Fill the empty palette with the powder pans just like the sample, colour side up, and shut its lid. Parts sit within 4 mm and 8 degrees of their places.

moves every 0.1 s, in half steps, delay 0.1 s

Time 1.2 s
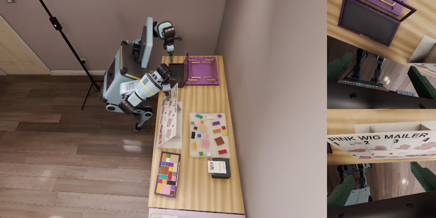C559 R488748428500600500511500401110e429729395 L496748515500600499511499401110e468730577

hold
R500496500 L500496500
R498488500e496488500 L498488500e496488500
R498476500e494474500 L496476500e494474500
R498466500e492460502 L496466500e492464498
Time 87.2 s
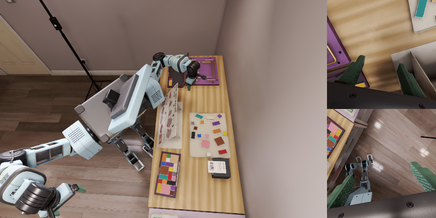C559 R391697261500600500427500431110e331675295 L537781457500600500439500421065e484747505

L530518395500526500500
L528522396498524500500
L527524398498524498500
L525526400500524498500
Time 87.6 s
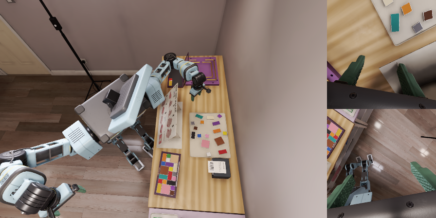C559 R391697261500600500427500431110e331675295 L543785435499600500425500434065e504743496

L525526398500524500500
L527530398498524500500
L525532398498524498500
L522534397498524498500
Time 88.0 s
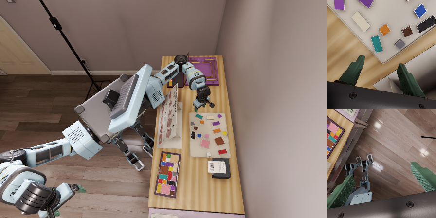C559 R391697261500600500427500431110e331675295 L549791413499600500414500449065e522737482

L522536397498522500500
L522538397500522500500
L520538395500522498500e555470398
L518538396498520498500e545470396
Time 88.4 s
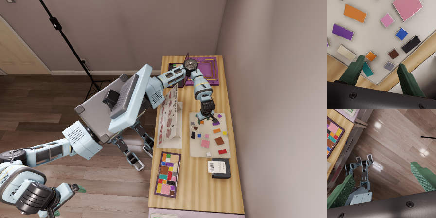C559 R391697261500600500427500431110e331675295 L553799390499600501407500464065e535731460

L517538398498520498500e536482394
L514538397498518500500e529490389
L514540397498518500500e521492383
L514540397498516498500
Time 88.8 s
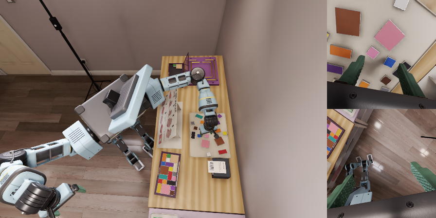C559 R391697261500600500427500431110e331675295 L556807368499600500403499478065e542728436

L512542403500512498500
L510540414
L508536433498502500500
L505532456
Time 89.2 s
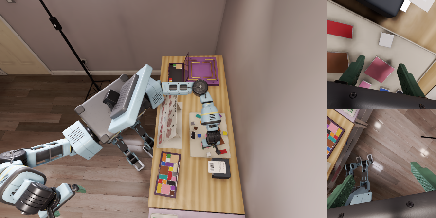C559 R391697261500600500427500431110e331675295 L558816348500600500401500485065e542731415

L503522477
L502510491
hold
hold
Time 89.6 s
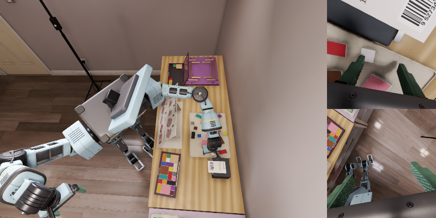C559 R391697261500600500427500431110e331675295 L559820343500600500401500485065e541733412

hold
hold
L500482500500500500540
L500464500500500500540
L500444498500500500539
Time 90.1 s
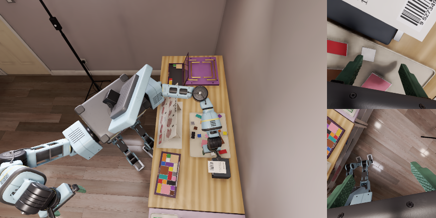C559 R391697261500600500427500431110e331675295 L559816344500600499401500485086e541731413

L500432498
L502436498
L502452502
L500474502
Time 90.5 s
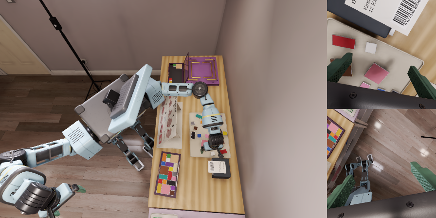C559 R391697261500600500427500431110e331675295 L559804343500600500401500485110e541725415

L500490500
hold
hold
L506512501500500500460
L513526503500500500460
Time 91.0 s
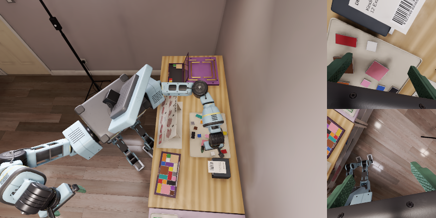C559 R391697261500600500427500431110e331675295 L559802343500600500401500485109e541725415

L521544504500502500460
L526554505500502500460
L526556505500502500465
L521550504e500534492
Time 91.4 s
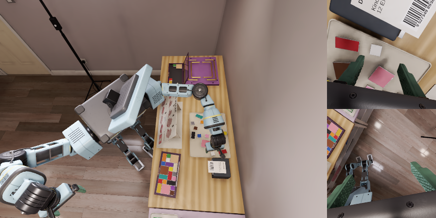C559 R391697261500600500427500431110e331675295 L564812344499600500401499486051e541731412

L513540503
L507530503
hold
L500504500
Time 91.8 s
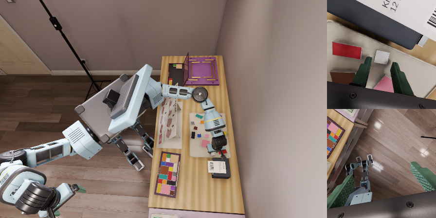C559 R391697261500600500427500431110e331675295 L566820345499600500401499487038e541735411

hold
hold
L500508500
L498516500500498500500
L498518500
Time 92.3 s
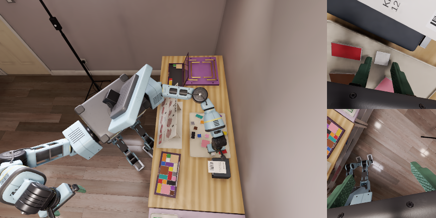C559 R391697261500600500427500431110e331675295 L566821345500600500401500486038e541736411

L500516500
L500510500
L500504500
hold
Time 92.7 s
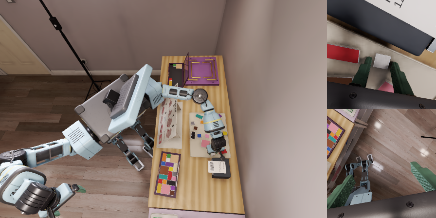C559 R391697261500600500427500431110e331675295 L566824345500600500401500486038e541737410

hold
L500500498500500500486
hold
hold
hold
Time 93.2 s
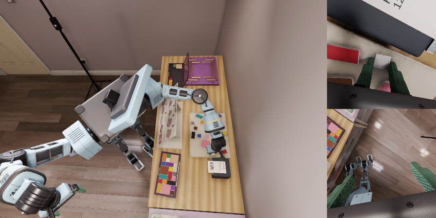C559 R391697261500600500427500431110e331675295 L566824345500600500401500486029e541737410

L501492504
L500474508500500500495
L498462527
L496460558
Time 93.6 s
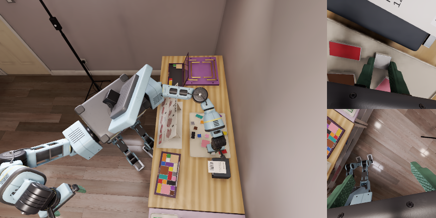C559 R391697261500600500427500431110e331675295 L566820347500600500401500486029e542734414

L494464585500496500500e505458587
L494470604500490500500
L493472610500484502500
L493472610502482502500
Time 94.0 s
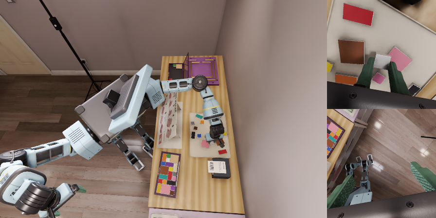C559 R391697261500600500427500431110e331675295 L565812368500600499402500479029e542727436

L493472608502482500500
L493472608500480500500
L491472610500478502500
L487472609502478502500
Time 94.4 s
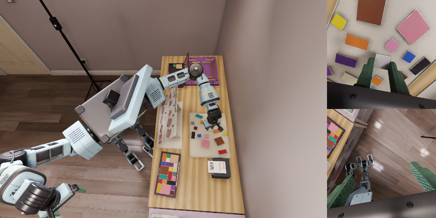C559 R391697261500600500427500431110e331675295 L563806391500600499406500465029e535728460

L483470608502478502500
L478468607502476500500
L477464608502476500500e428564592
L476462606502476502500e425560578
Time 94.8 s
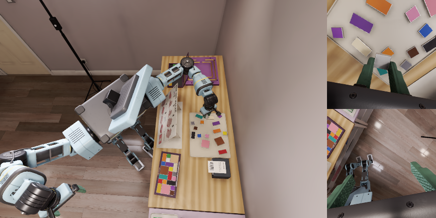C559 R391697261500600500427500431110e331675295 L559799414501600499414500449029e521740482

L474462606502474502500e424550566
L471462603502474502500
L469458599502474500500
L464456598500474500500e423532541
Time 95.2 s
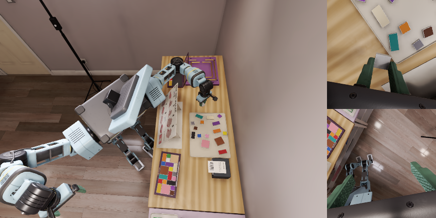C559 R391697261500600500427500431110e331676295 L552791436501600499425500434029e504752495

L458458597500474502500e423502541
L454460596502474502500e416482545
L449462595502474502500e411472542
L447466596502474502500e409480534
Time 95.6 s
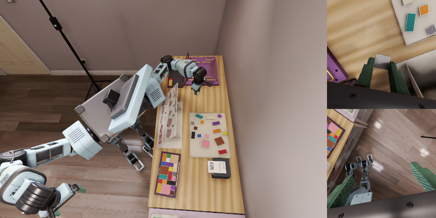C559 R391697261500600500427500431110e331675295 L542782457500600499439500421029e486750504

L445476596500474502500e406486527
L446484592500476500500e400484520
L445492594500476500500e401488514
L446502598500476500500e405504505
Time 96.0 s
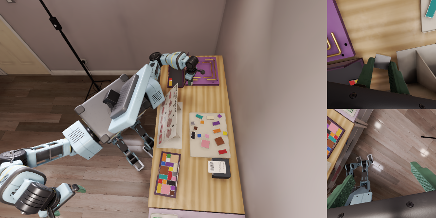C559 R391697261500600500427500431110e331675295 L531778477500600500455500411029e464748509

L447512602500476500500e411512497
L448520597502476502500e423514492
L454524596502478502500e432514490
L458532597500478500500e440510489
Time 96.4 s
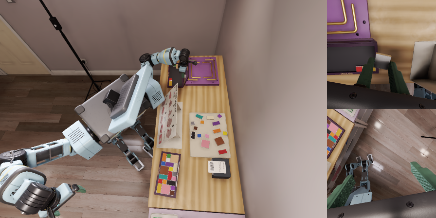C559 R391697261500600500427500431110e331675295 L519782498500600500471500404029e447751507

L460538599500480500500e450512488
L462542598502480500500e459512489
L466546596502482500500
L468550595502482500500
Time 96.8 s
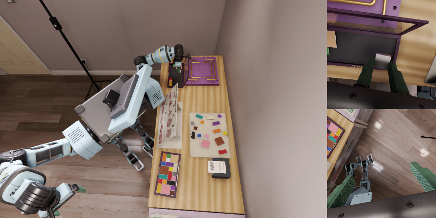C559 R391697261500600500427500431110e331675295 L511791520500600499486499401029e437753505

L474556594502486500500
L479562593502492500500
L483566590502496500500
L484566587e524528499
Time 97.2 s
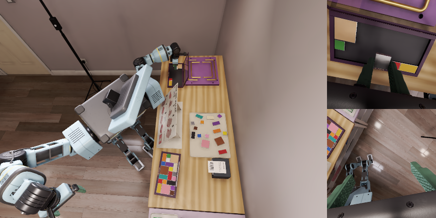C559 R391697261500600500427500431110e331675295 L506804540500600499494499400029e438756504

L485564581e531530499
L487562570
L491552553
L496540536
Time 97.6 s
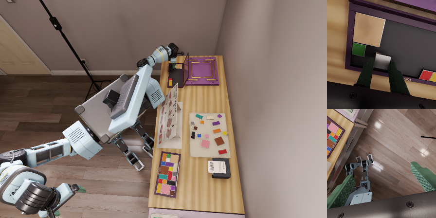C559 R391697261500600500427500431110e331675295 L502817555500600500494500400029e444761504

L500524518
L502510508
hold
hold
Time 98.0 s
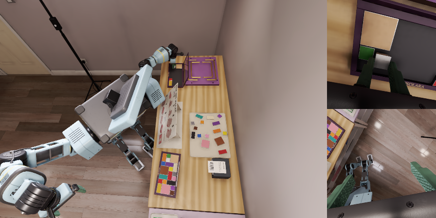C559 R391697261500600500427500431110e331675295 L502820557500600500494500400029e446762504

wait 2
L504502501
L505506503
L504510501
L502510500
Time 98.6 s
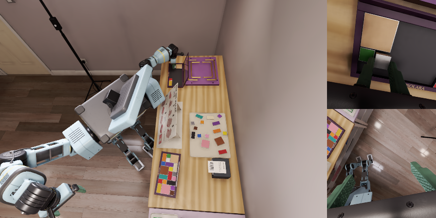C559 R391697261500600500427500431110e331675295 L503822558500600500494500400029e447762504

L502508500
L502504502
L503502503
L503500503
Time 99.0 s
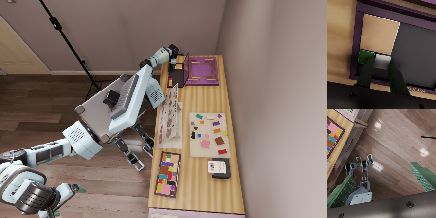C559 R391697261500600500427500431110e331675295 L503823558500600500494500400029e448763504

L502500502
hold
hold
L500500500500500500540
hold
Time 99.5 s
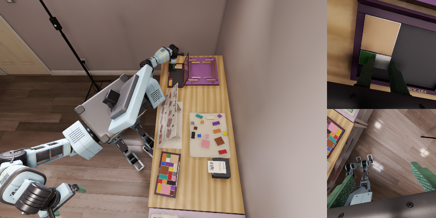C559 R391697261500600500427500431110e331675295 L504823558500600500494500400034e448762505

hold
hold
hold
hold
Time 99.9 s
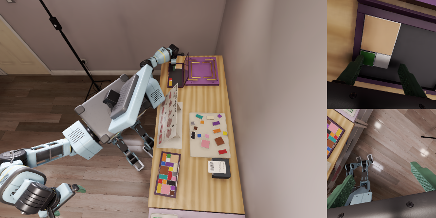C559 R391697261500600500427500431110e331675295 L504823558500600500494500400069e448762505

L502490498
L503474493
L507456478
L511442459
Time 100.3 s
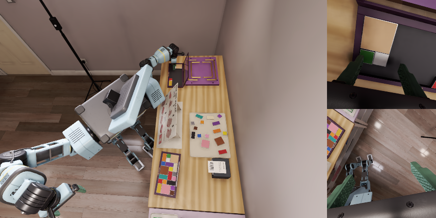C559 R391697261500600500427500431110e331675295 L504817556500600500494500400069e446761505

L518434441
L523432427498502500500
L527434418498506500500
L528438414498512500500
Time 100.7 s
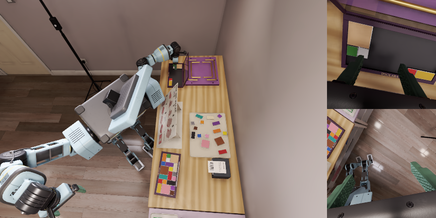C559 R391697261500600500427500431110e331675295 L509803541500600500492500400069e441757505

L529440410498516500500
L531444409498518500500
L535448408498522500500
L535452408500524500500
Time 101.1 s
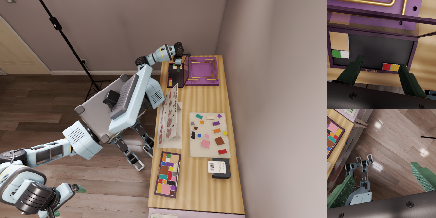C559 R391697261500600500427500431110e331675295 L516791522500600500478500402069e442754506

L537456406500524500500e529476510
L540464403498524500500e537466512
L546474400498526500500e550470512
L545486398498526500500
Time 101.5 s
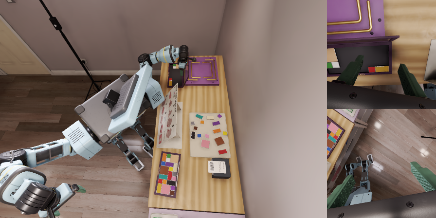C559 R391697261500600500427500431110e331675295 L524783501500600501461501408069e450748508

L545498398498526500500
L547508398498528500500
L550516401500528500500
L550524403500528500500
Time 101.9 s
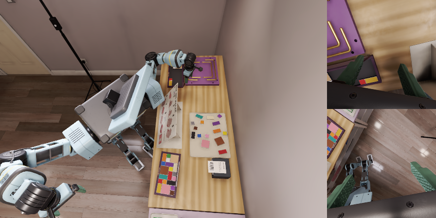C559 R391697261500600500427500431110e331675295 L534784479500600501443500418069e466747509

L549532405498528498500
L547536406498528498500e586508479
L547534406500528500500
L547532406500526500500
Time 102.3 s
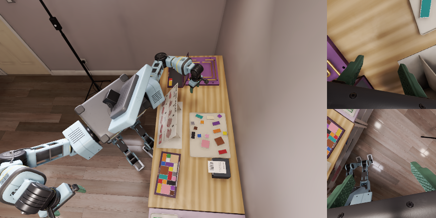C559 R391697261500600500427500431110e331675295 L545791459500600500427500432069e484748505

L545534406498526500500
L545534408498526498500
L547534408500526498500
L547534408500526498500
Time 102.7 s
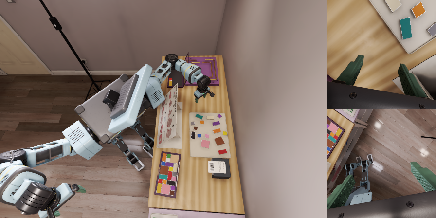C559 R391697261500600500427500431110e331675295 L555799439500600500415500447069e504745496

L549534405500526498500
L549534405500524500500
L549532405498522500500
L548534403498522498500
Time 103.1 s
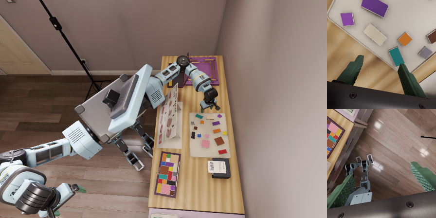C559 R391697261500600500427500431110e331675295 L565806418499600501407500463069e522738481

L548534403498520498500
L547534406500518498500
L544534411500516500500
L542534419498510500500e540484403
